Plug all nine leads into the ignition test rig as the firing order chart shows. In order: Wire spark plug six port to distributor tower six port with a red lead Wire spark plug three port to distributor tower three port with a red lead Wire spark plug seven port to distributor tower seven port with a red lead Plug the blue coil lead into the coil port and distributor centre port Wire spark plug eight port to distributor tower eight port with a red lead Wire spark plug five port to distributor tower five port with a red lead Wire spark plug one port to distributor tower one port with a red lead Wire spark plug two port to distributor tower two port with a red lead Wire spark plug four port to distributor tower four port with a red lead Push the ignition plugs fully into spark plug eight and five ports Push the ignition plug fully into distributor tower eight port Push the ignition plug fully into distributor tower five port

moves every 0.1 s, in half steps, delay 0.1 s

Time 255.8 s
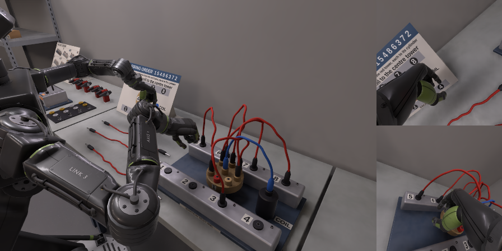C531 R496613413524596518589471536013t515527624i515567625m506543574r490540566l478539560e470589320 L448616490499599488425492434012t515472625i515433625m507457574r490460566l479461559e363574518

R497498499
hold
R497498499 L499498498
R498500496
hold
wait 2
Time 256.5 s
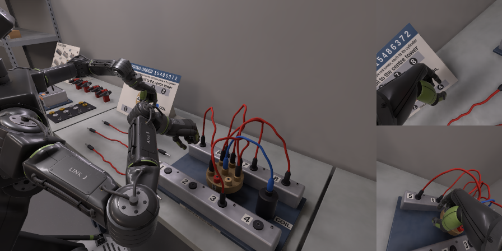C531 R496614412524596518589471535013t515527624i515567625m506543574r490540566l478539560e470589319 L448616490499599488425492434012t515472625i515433625m507457574r490460566l479461559e364574518

B498497503
B491490510
B482480521
B473469531
B467461538
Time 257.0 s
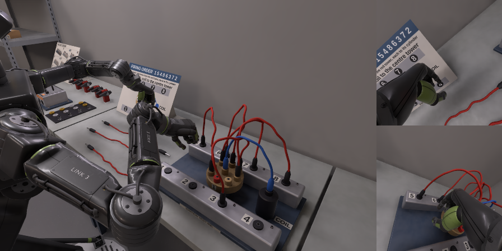C531 R494614412523596518587472540013t515527624i515567625m506543574r490540566l478539560e473589314 L443616487500599488428491431012t515472625i515433625m507457574r490460566l479461559e355573507

L499494489503500501500 B463456543
B462454545
R503500505 B464456544
B468461539
L500502504 B473467532
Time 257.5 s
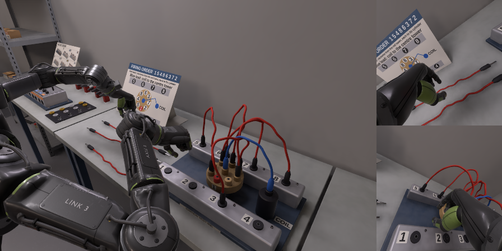C531 R488614400519595523580471553013t515527624i515567625m506543574r490540566l478539560e483589304 L425615466501599489441492420012t515472625i515433625m507457574r490460566l479461559e335574474

B480477523
B489488513
hold
hold
hold
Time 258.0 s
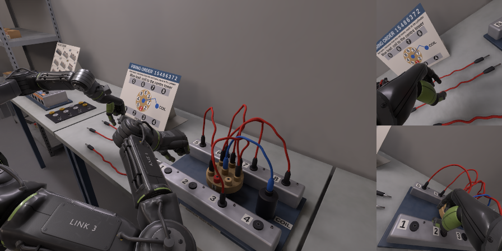C531 R486613397518595524576471558013t515527624i515567625m506543574r490540566l478539560e486589301 L419615459502599489446492416012t515472625i515433625m507457574r490460566l479461559e330574464

hold
hold
hold
hold
hold
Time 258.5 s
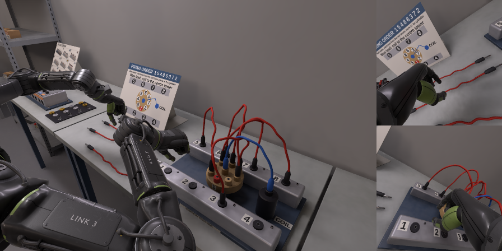C531 R486614397518595524577471558013t515527624i515567625m506543574r490540566l478539560e486589300 L420616459502599489446492417012t515472625i515433625m507457574r490460566l479461559e331573464

hold
hold
R492500506496498497500 L487498509502500504500
R483502515490498494500 L472500520506500508500
R473506531484496490500 L454504538511502513500
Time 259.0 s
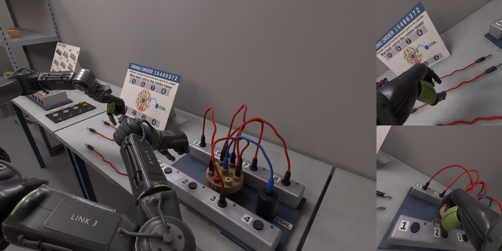C531 R486614398518596523576472559013t515527624i515567625m506543574r490540566l478539560e486589302 L419616460500599490446491417012t515472625i515433625m507457574r490460566l479461559e330573464

R462508545478494486500 L439508552514504520500
R454512556474492484500 L428510558516504523500
R450516562471492483500 L422512559519502524500
R450516565470492484500e479500620 L421514557519502524500e456490497
R449516563470492484500e471492617 L422518554521504525500e458492496
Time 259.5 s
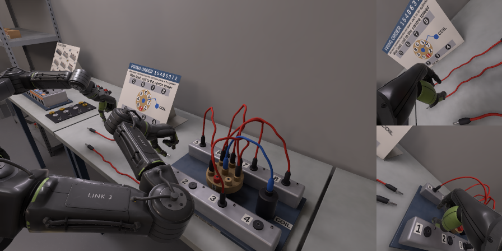C531 R477618410530595503569476568013t515527624i515567625m506543574r490540566l478539560e485593327 L402618474482598503445493417012t515472625i515433625m507457574r490460566l479461559e320572464

R450520565471492486500e461494611 L425520551521504525500e461500493
R450528567469492486500e453496604 L427526547521502525500e463504494
R454538565469490486500e445498596 L431536545523502524500
R459548561471490487500e443502584 L437546540522504522500
R464554549474492488500 L448552530520504519500
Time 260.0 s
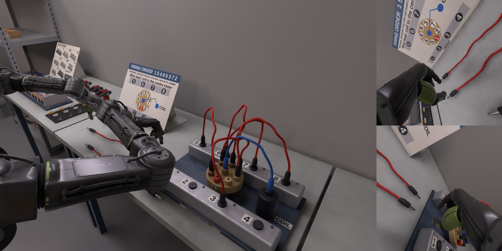C531 R463626430545586476559491580013t515527624i515567625m506543574r490540566l478539560e470592362 L378627491458587525444497417012t515472625i515433625m507457574r490460566l479461559e307573462

R472552538479494493500 L461550521517504516500
R481540525487498495500 L477538512512504512500
R487526511494500496500 L488524504507502505500
R495512503 L496510500
R499502498
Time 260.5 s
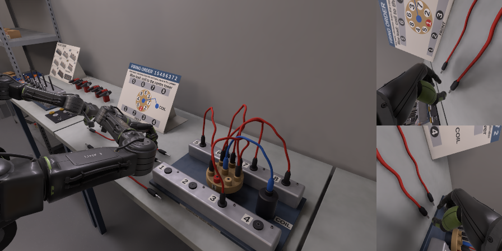C531 R457637437551578465557500582013t515527624i515567625m506543574r490540566l478539560e461595370 L370638496450579536441500419012t515472625i515433625m507457574r490460566l479461559e306577461

hold
hold
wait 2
L502496495
R503498496
hold
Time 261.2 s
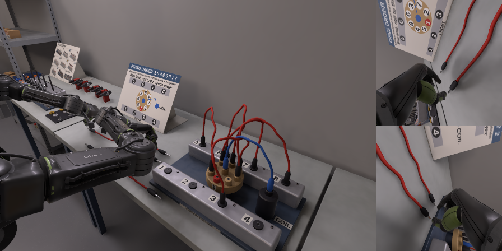C531 R457638438551579465557500582013t515527624i515567625m506543574r490540566l478539560e461595370 L370638496450579536442500419012t515472625i515433625m507457574r490460566l479461559e306577461

hold
hold
R498506496500498500500 L503506496
R497516495 L503516496500498500500
R497528495501498502500 L502528495
R497536495 L502536495501498502500
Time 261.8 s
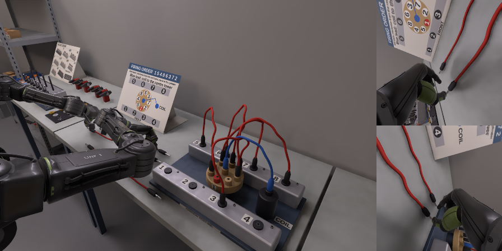C531 R457639437551579465556500583013t515527624i515567625m506543574r490540566l478539560e461596370 L370640496450579535442500418012t515472625i515433625m507457574r490460566l479461559e307578461

R499536494 L502536495e514512502
R500528496t500504500i500496500 L501528497t500495500i501505500e512508501
R501518497 L499516498
R499508498i501495500 L498508496t500495500i501505500
R498502496t500503500i501495500 Lt500495500i500506500
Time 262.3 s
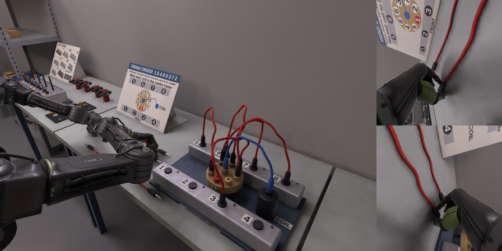C531 R456648437551579466556500583009t515529624i515564625m506543574r490540566l478539560e460600369 L371648496449579535443500418008t515469625i515436626m507457574r490460566l479461559e309581462

Rt500503500i500495500 Lt500495500
Rt500503500i501494500 Lt500497500i501508500
R501498497t500501500i500499499 L498500496t501491497i502511496
R501488497t501515495i503483493m500500499r500501498l501501499 L500490496t503474489i505527488m500500498r500499498l500500498
R499474498t503531486i506468484m500500497r500500497l501500497 L500476496t506460478i509540476m500500497r500500497l501500497
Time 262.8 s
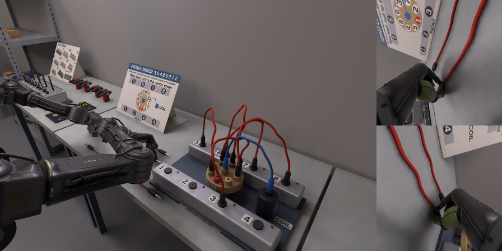C531 R456648437551579466556500583005t515532624i515561626m506543574r490540566l478539560e460600369 L371648496450579536443500418004t514467625i515439627m506457574r490460566l479461559e310581462

R497454499t504534484i507467483 L504454496t506459477i508539476
R495444498t503526490i505475489m500500497r500500497l501500497 L505444493t505467484i506533483m500500497r500500497l501499497
R495452498t502519493i503481492m500500497r500500497l501501497 L505450493t504475489i505526488m500500497r500500497
R497468499t503519493m500500497r500500497e504478507 L502466495t504480492i504521491m500500497l500500498
R499484498m500500497r500500497l500500498e501486506 L503482496m500500497r500500497l500500498
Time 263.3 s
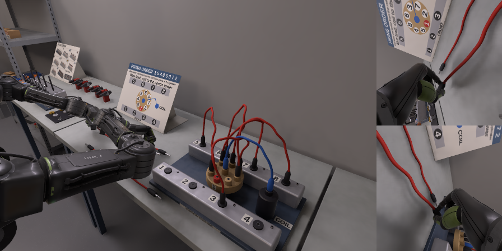C531 R455638437551579466556500583003t515533624i516559625m506544571r490540562l479539556e461596370 L372638495449579535443500418002t514465624i515440626m507456570r490460561l479460555e308578462

Rm500500497r500500497l500500498 Lm500500497l500500498
hold
Rm500500497r500501498l500501498 Li498521491m500500497r500499498l500499498
hold
Rm500500497r500501498 Lt507480493m500499498
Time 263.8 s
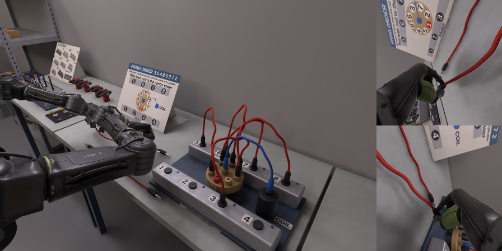C531 R455636437551579466556500583003t515533624i516559625m506544566r490540558l479540553e461594370 L372636495449579535443500418001t513464624i521440626m507456566r490460558l479460552e308577462

Lt508479492m500499498r499499499l500499499
Ri503481493m500501498r500501499l500501499
hold
Li502520492r500499499
Rr499502499
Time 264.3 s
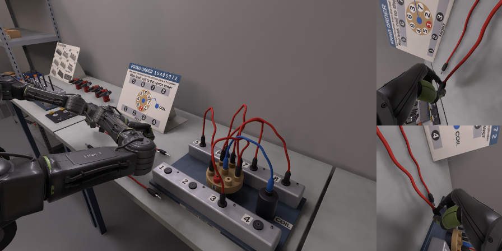C531 R455636437551579466556500583004t515533624i516559625m506545563r490541557l478541551e461594370 L372636495449579535443500418003t517466624i517440626m507455563r490458557l478458551e308577462

hold
Lt501478492r500499500
hold
hold
hold
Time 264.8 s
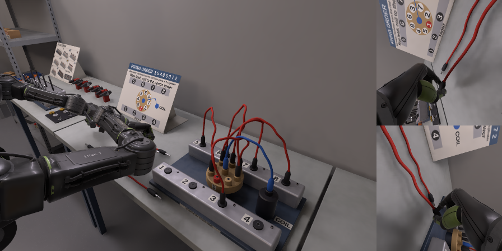C531 R455636437551579466556500583004t515533624i516559625m506545563r490543556l478542551e461594370 L372636495449579535443500418003t518466624i516440625m507455562r490457556l478458551e308577462

hold
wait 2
R501502497 L499504498t500478492
R503508496 L497512499
R504518494 L496526500
R505524493 L496534500t500483494i503516494e500508500
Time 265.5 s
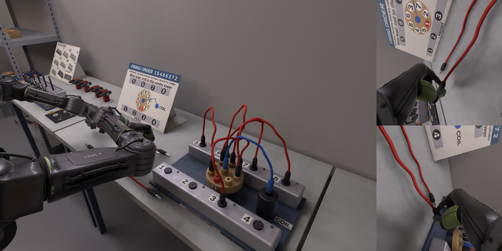C531 R455638437551579466556500583004t515533624i516559625m506545563r490543556l478542551e461595370 L371640495449579535443500418003t517466624i516440626m507455562r490457556l478458551e308579462

R506526495 L493536499t500494498i501505498e504508500
R504524496 L493532499t500501500i500499500
R503516496 L496522500t500504500i499497500
R503508496 L498510501t500505500i499496500
R501502497500500500500 L499502498t499506500i499495500m500501505r500502503l500501504
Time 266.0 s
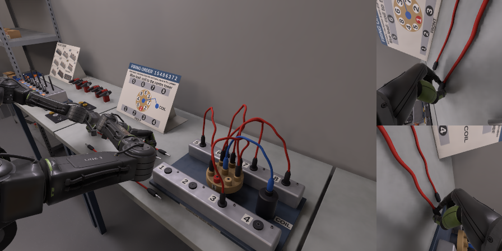C531 R457644437551579466556500583004t515533624i516559625m506545563r490543556l478542551e461598369 L370647496449579535443500418007t517468624i515437626m507455562r490457556l478458551e309581462

Lt499504500i500497500m500501504r500503504l500501503
L500488496t499502500m500501507r500502506l501502506
L500476496t499500500l500500503
L501462497l500500503
L502456499m500500502r500500502l500500502
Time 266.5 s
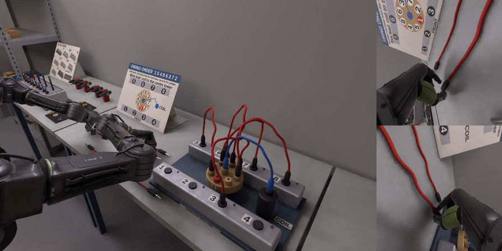C531 R457644437551579466556500583004t515533624i516559625m506545563r490543556l478542551e461598369 L370645496449579535443500418013t516473624i515433626m507457570r490460562l478460556e308580462

L499462498m500500502r500500502
L499472498r500500502
L499484498m499500502r500500502l500500501
Lm499500502
Lm500500502
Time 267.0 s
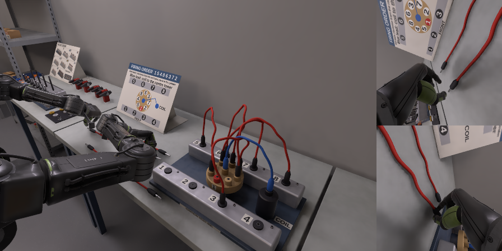C531 R457644437551579466556500583004t515533624i516559625m506545563r490543556l478542551e461598369 L370638496449579535443500418013t515473624i515433626m506457573r490460566l478460559e306577461

Lm500499502
L501500497l501501501
L501506497
L501516497
L503528496499500498500
L504534496
L503534496e514508502
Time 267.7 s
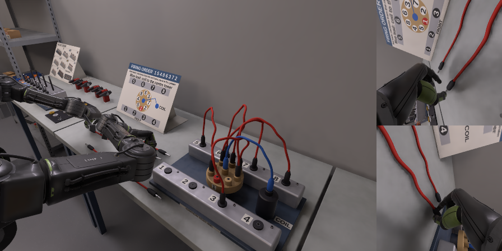C531 R457644437551579466556500583004t515533624i516559625m506545563r490543556l478542551e461598369 L370643496450579535443500418013t515473624i515433626m506456574r490460566l479461560e308580461

L502528495t499495500i500506500e512508501
L501516497502500499500
L499508498t500495500i501507500
Lt500495500i501507500
Lt501500500i501507500
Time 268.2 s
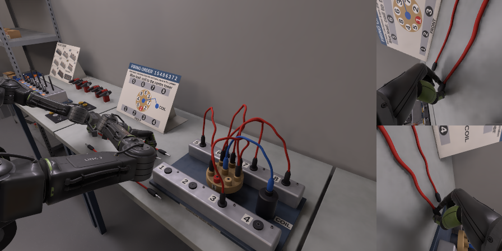C531 R457644436551579466556500583004t515533624i516559625m506545563r490543556l478542551e461598369 L371648496450579535443501418006t515468625i515438626m506456574r490460566l479461560e309581462

L498502496t501492497i502511496m500500499
R501496497 L498500496t503474489i505526487m500500497r500500498l500500498
R501490497 L499490494t506460479i509539476r500500497
R501480497 L501474493t506457476i509541474m500500497l501500497
R501470497 L504454494t506460479i508538477m500500497r500500497l501499497
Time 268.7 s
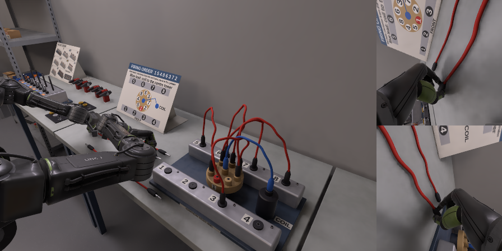C531 R457643437551579466556500583004t515533624i516559625m506545563r490543556l478542551e461597369 L371647495450579535443500418003t515467624i516442625m506456572r490460564l479461558e309580462

R501464497 L504444494t504468485i506532483m500500497r500500497
R501468497 L504452494t503476490i505525488m500500497l500500498
R501478497 L502468495t502480493i503520492m500500497r500500497l500500498
R501488497 L503480496m500500497l500500498
L501492497t503479493m500500497r500499497l500499498
